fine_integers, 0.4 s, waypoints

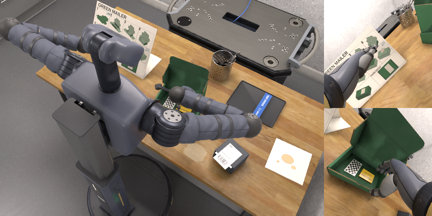R 381 -97 889, 0 0 -100, 99 14 0, 64, tips 15 7 124, 21 86 126, 4 86 125, -13 87 121, -27 89 109. L 402 343 917, 25 -7 -97, -93 25 -26, 29, tips 55 -104 74, 27 -144 97, 4 -153 102, -18 -145 98, -40 -123 86. Base. Camera -338 -490 2063, 45 32 -83, 59 -81 0
38073,-9693,88850,20591,23677,21,6388,1492,714,12433,2085,8594,12557,384,8610,12541,-1276,8720,12123,-2712,8886,10901,40230,34292,91737,-18000,23604,-3165,2913,5515,-10434,7403,2668,-14383,9692,414,-15311,10185,-1805,-14477,9763,-3979,-12264,8560,0,0,0

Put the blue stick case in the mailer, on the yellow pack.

39436,-17309,88323,25678,18379,-70,6427,1538,739,12435,2082,8654,12553,390,8577,12529,-1273,8723,12119,-2742,8954,10873,40257,34298,91745,-17993,23603,-3158,2895,5527,-10468,7423,2667,-14334,9700,423,-15283,10240,-1802,-14499,9707,-3987,-12272,8550,13,0,4
